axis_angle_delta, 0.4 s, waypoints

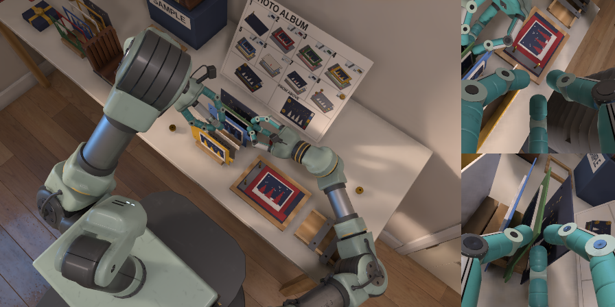R 526 97 907, 0 96 -27, 100 0 0, 13, tips 0 -14 146, 13 7 147, -12 7 147. L 408 139 1035, 17 -72 -67, -38 -67 63, 19, tips 0 18 147, 15 -9 147, -15 -9 147. Base. Camera 84 -161 1802, 33 26 -91, 65 -76 2

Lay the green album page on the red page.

right position: 0.0 0.3 0.0; gripper: 1.2; thumb: 0.0 0.1 0.0; index: -0.1 -0.1 0.0; middle: 0.1 -0.1 0.0
left position: 0.0 0.0 0.0; gripper: 2.0; thumb: 0.0 0.0 0.0; index: 0.0 0.0 0.0; middle: 0.0 0.0 0.0
base: 0.0 0.0 0.0
